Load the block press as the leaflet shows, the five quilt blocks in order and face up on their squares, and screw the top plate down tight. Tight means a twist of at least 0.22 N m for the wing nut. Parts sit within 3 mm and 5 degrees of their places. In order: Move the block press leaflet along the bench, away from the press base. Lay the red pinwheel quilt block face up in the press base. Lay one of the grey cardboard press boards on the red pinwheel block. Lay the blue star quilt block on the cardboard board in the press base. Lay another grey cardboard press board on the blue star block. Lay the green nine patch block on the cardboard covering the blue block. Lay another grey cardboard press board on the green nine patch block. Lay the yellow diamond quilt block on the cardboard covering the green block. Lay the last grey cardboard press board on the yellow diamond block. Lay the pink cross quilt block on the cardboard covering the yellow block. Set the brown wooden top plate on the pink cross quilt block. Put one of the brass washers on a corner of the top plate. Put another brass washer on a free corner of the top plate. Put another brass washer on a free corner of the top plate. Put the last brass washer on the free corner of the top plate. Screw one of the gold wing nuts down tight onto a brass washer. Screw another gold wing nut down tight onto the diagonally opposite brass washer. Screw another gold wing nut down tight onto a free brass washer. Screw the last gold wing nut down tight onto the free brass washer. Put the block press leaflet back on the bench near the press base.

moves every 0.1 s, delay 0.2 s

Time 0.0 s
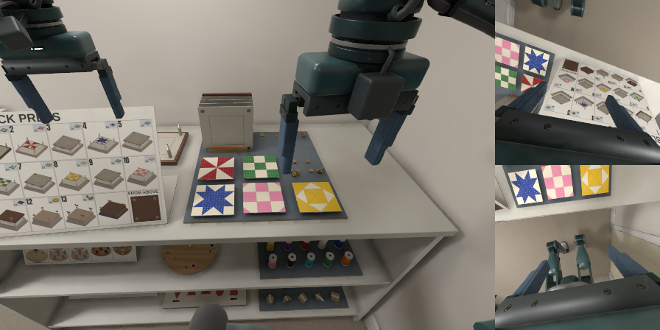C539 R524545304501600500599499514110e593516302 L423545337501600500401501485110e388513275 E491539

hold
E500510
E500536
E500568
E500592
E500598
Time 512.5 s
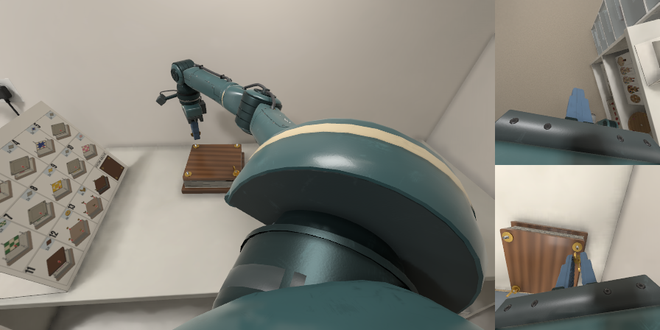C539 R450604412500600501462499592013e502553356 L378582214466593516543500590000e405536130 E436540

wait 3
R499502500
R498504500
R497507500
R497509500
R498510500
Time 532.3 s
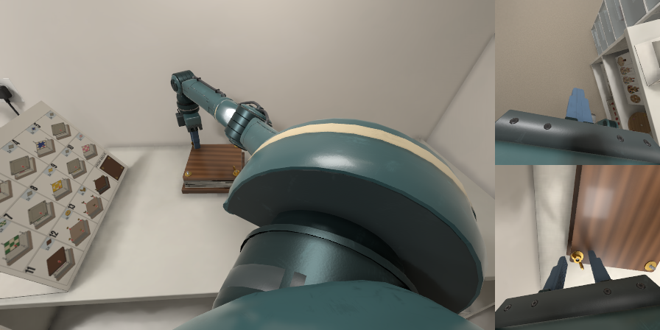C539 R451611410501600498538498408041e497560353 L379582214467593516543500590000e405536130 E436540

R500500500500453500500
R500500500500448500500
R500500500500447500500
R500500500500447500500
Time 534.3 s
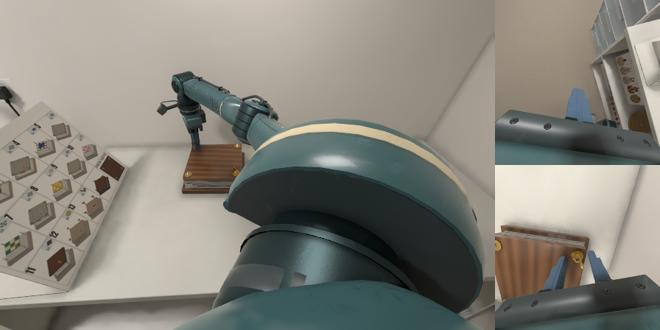C539 R449612411500600502462498592041e500558354 L379582214467593516543500590000e405536130 E436540

hold
R500500500500500500493
R500500500500500500493
hold
R500500500500500500493
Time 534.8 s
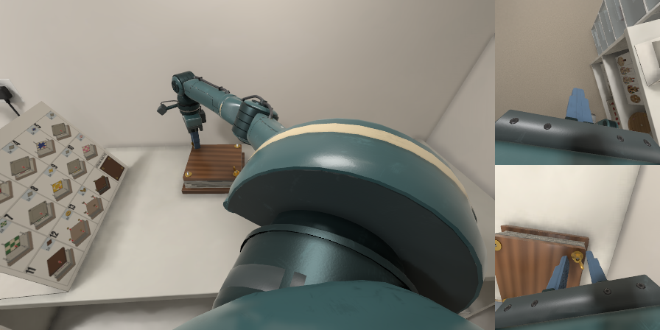C539 R449612411500600502462498592029e500558354 L379582214467593516543500590000e405536130 E436540

hold
R500500500500500500493
hold
R500500500500500500497
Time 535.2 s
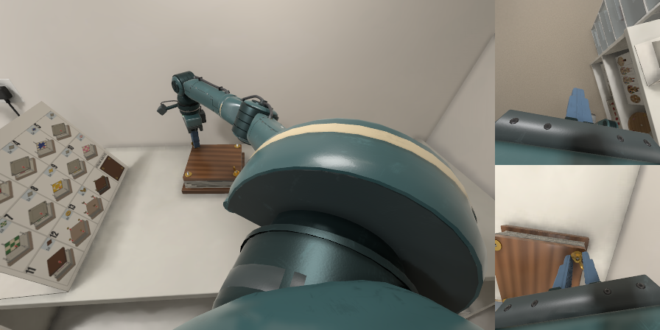C539 R449612411500600502462498592015e500558354 L379582214467593516543500590000e405536130 E436540

R500500500500512500500
R500500499500533500497e501498501
R500500499500548500497
R500500500500552500497
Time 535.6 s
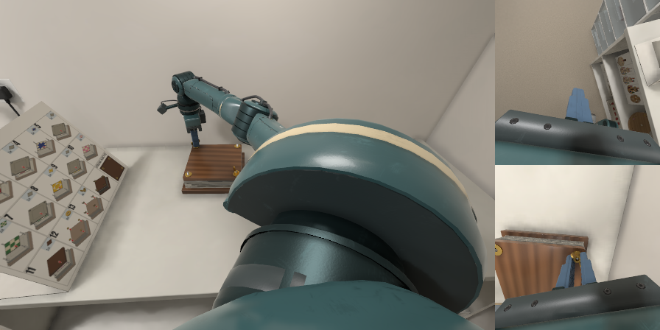C539 R449612412500600502474498597013e500558354 L379582214467593516543500590000e405536130 E436540

R500500500500553500500
R500500500500553500500
R500500500500553500500
R500500500500553500500
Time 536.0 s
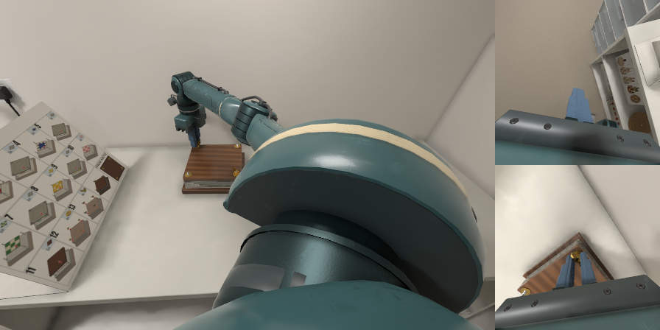C539 R450612412501600501549498587013e500558354 L379582214467593516543500590000e405536130 E436540

R500500500500553500500
R500500500500553500500
R501500500500553500500
R501500500500553500500e502500501
